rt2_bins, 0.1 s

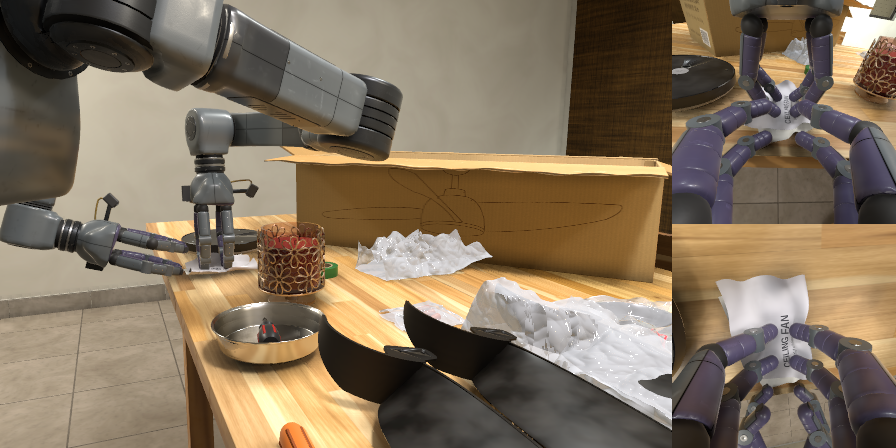R 521 -23 20, -9 -9 -99, -74 -66 13, 12, tips 22 -16 176, 22 16 176, -22 15 176, -22 -17 176. L 473 36 34, 62 -73 -28, -74 -66 11, 30, tips 22 25 176, 22 -24 176, -22 -24 176, -22 24 176. Camera -379 -660 296, 91 38 -18, 39 -92 0

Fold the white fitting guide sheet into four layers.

0 127 127 128 127 128 131 235 128 128 128 128 128 128 128 128 128 128 128 128 128 128 128 128 128 128 205 128 128 128 128 128 128 128 128 128 128 128 128
